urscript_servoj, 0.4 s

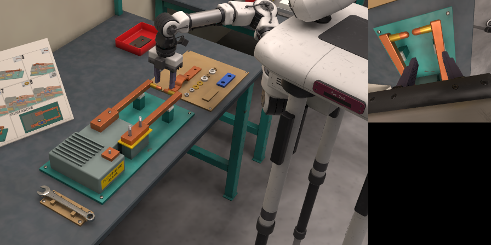R joints 48 106 -79 118 -71 92 -29, 641 101 1010, 0 1 -100, -98 -18 0, 50. Torso joints 624. Base. Camera -383 1175 2044, 51 -59 -63, -73 -68 5
servoj([0.8324, 1.8431, -1.3769, 2.0552, -1.2386, 1.6013, -0.4975])
rq_move(139)
set_torso([0.624])
set_base([0.000, 0.000, 0.0000])

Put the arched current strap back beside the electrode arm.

servoj([0.9912, 1.7969, -1.3912, 1.9558, -1.2928, 1.6432, -0.7572])
